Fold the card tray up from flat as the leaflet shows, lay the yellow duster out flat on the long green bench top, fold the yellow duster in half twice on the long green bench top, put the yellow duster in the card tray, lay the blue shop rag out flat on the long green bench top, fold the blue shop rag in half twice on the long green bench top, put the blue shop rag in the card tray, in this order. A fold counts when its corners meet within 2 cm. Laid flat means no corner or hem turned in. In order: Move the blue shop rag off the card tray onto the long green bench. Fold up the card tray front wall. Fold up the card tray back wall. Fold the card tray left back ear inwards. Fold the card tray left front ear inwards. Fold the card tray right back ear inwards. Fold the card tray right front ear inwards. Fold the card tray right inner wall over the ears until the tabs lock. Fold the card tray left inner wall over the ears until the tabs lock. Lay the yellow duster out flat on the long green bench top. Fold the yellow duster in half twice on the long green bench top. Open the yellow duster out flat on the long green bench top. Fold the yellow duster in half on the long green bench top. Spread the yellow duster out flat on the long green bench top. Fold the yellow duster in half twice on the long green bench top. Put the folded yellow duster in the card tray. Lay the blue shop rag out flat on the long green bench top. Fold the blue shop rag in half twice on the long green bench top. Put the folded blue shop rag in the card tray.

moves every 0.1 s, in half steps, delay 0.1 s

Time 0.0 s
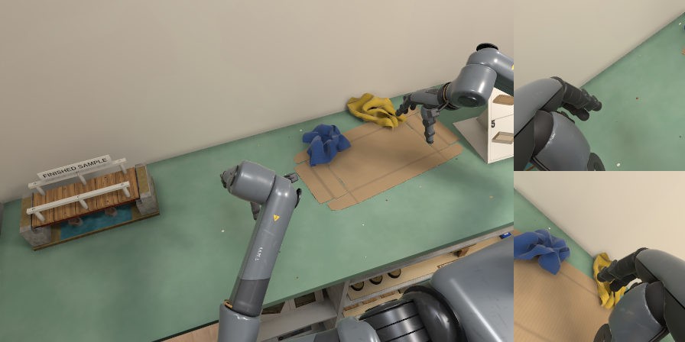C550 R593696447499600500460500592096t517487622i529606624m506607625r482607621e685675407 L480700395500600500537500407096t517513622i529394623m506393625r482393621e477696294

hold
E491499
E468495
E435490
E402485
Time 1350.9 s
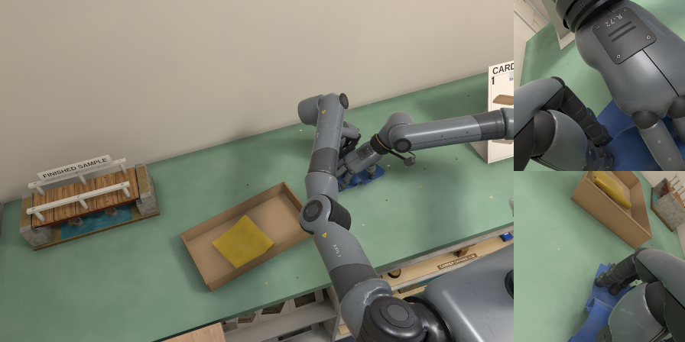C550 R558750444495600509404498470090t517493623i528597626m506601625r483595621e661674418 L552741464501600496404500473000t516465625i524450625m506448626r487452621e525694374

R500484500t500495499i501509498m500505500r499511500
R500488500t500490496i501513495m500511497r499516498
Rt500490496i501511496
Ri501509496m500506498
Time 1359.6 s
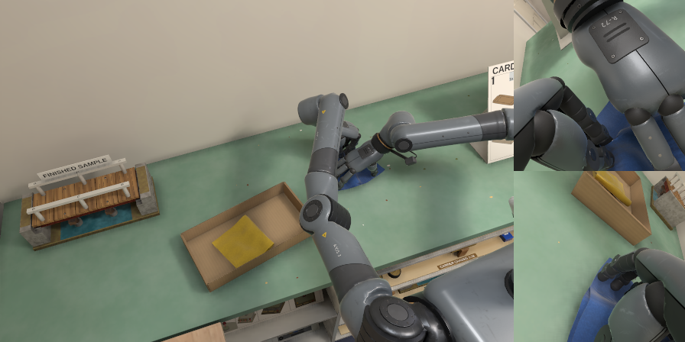C550 R559750446495599511404499470096t516483620i529609621m506611622r482608619e662674418 L552741464501600496404500473000t516465625i524450625m506448626r487452621e525694374

hold
Rt500501500
R500500500
R500502500
hold
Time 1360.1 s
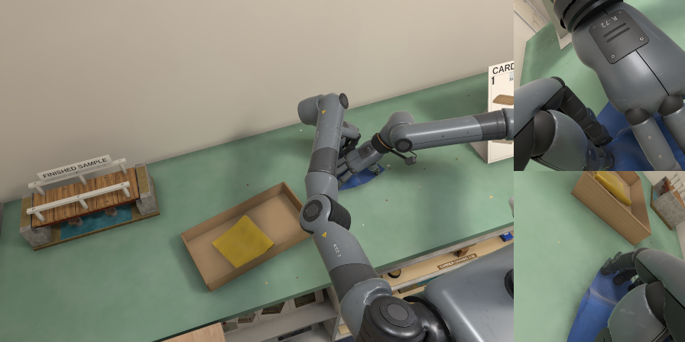C550 R559750446495599511404499470096t517478617i530615618m506616620r481616616e662674418 L552741464501600496404500473000t516465625i524450625m506448626r487452621e525694374

R501504498
hold
R500504500
hold
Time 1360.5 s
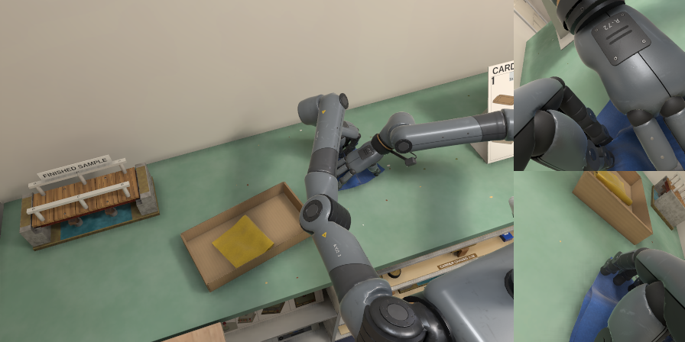C550 R559751446495599511404499470096t517478617i530615618m506616620r481616616e662674418 L552741464501600496404500473000t516465625i524450625m506448626r487452621e525694374

R500504500
hold
R500504500
hold
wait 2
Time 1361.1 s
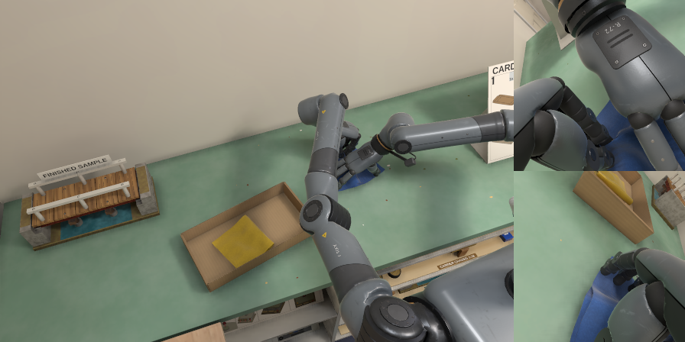C550 R559752446495599511404499470096t517478617i530615618m506616620r481616616e662675418 L552741464501600496404500473000t516465625i524450625m506448626r487452621e525694374

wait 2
R500492500
R502484501
R502478501
R501478498
R499484497
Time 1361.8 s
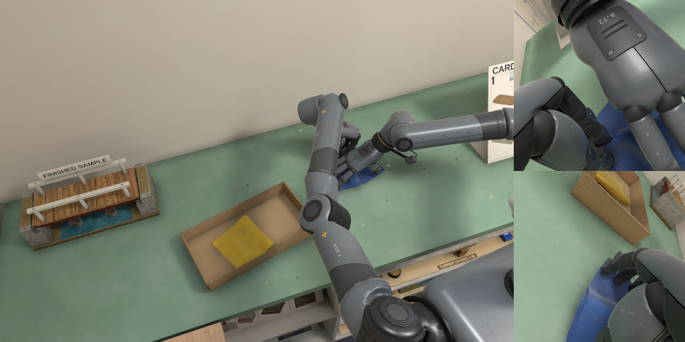C550 R559749446495599511404499470096t517478617i530615618m506616620r481616616e662674418 L552741464501600496404500473000t516465625i524450625m506448626r487452621e525694374

hold
hold
hold
R497498501500498500500t500505503i499494504m500494504r500496503
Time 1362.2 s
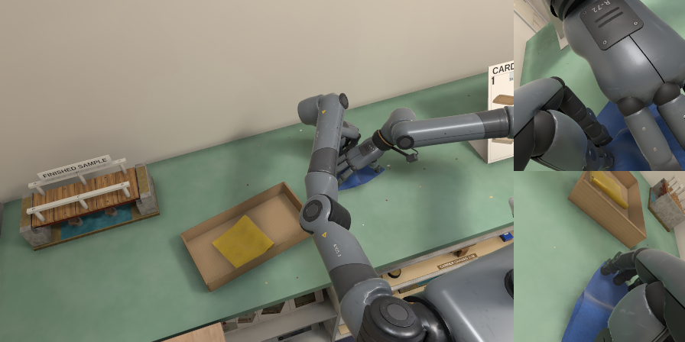C550 R559747446495599511404499470096t517478617i530615618m506616620r481616616e663673418 L552741464501600496404500473000t516465625i524450625m506448626r487452621e525694374

Rt500511506i499488506m500488505r501490505
R496496500498498499500i498486506m500487504r501489505
R496494500498496499500t500506503i499486503m500487502r501489503
R494492500498496499500t500507502m500489500r501491501
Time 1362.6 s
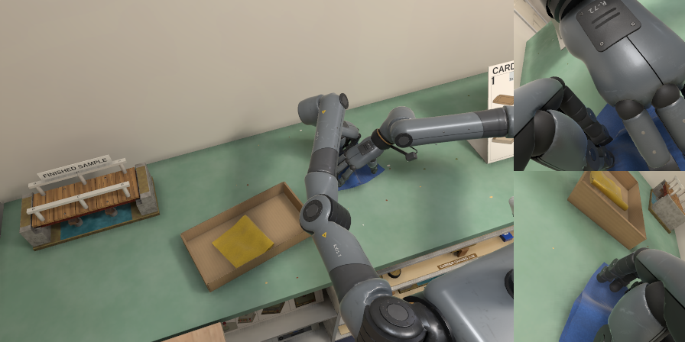C550 R558746446495599510405499469096t517487622i529603624m506604624r482606620e662673418 L552741464501600496404500473000t516465625i524450625m506448626r487452621e525694374

R496494500498496499500t500510502i499490500m500488500r501488500
R496496500i499488500m500488500r501488500
R496498498t500510500i499488500m500488500r501488500
R498498499t499510500i499489500m500488500r501488500
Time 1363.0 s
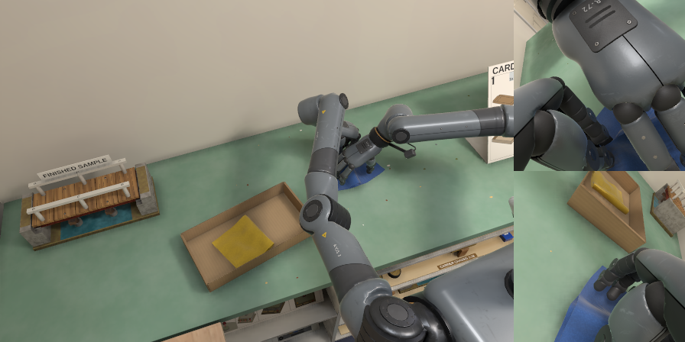C550 R557745446495599509406499467075t517497624i527589625m506589625r483592621e661674419 L552741464501600496404500473000t516465625i524450625m506448626r487452621e525694374

Rt499510500i499489500m500488500r501488500
Rt500511500i500495500m500495500r501490500
Rt500510500i500495500m500496500r500495500
Rt500509500i500498500r500497500
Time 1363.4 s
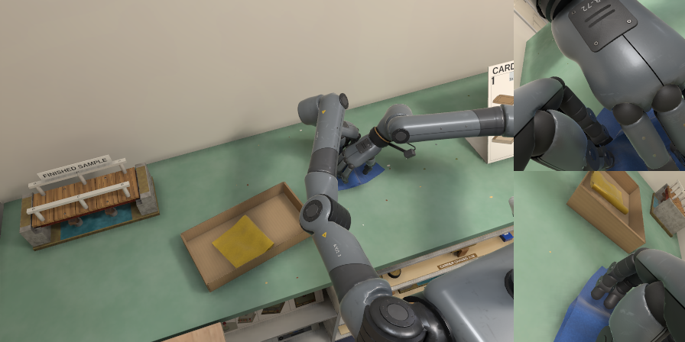C550 R557745446495599509406499467052t517510624i526578625m506578625r485578621e661674419 L552741464501600496404500473000t516465625i524450625m506448626r487452621e525694374

Rt500499500i500496500m500497500
Rt500504499i500495499m500497499
Rt500503500i500501500m500499500
R500506500t500507499i500499500m500499500
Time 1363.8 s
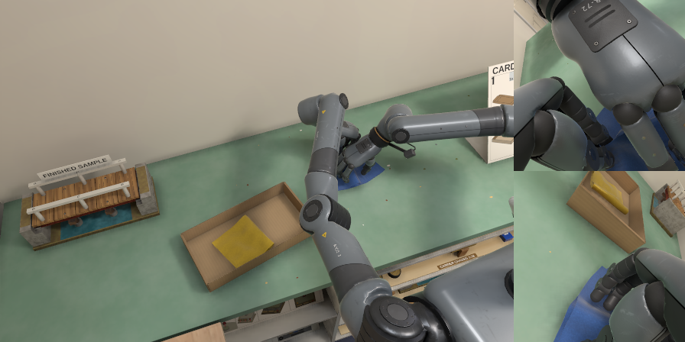C550 R557745446495599509406499467042t517515624i526573624m506575624r485577621e661674419 L552741464501600496404500473000t516465625i524450625m506448626r487452621e525694374

R499514502t500502500i500503500m500501500
R499518502m500501500
R499518502
Rt500499500
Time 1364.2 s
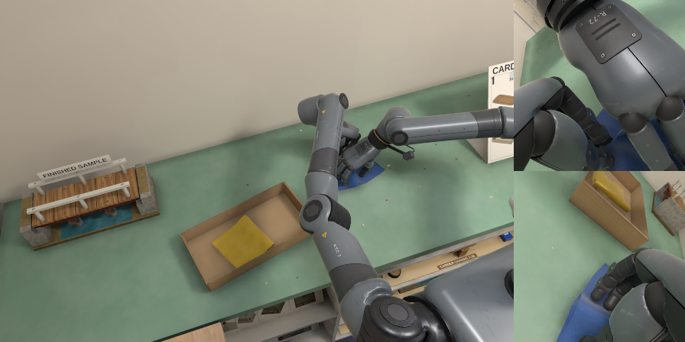C550 R557748446495600509406499467041t517518623i526576624m506575624r485576621e660675419 L552741464501600496404500473000t516465625i524450625m506448626r487452621e525694374

R500504500
hold
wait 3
R500504500
R500510500
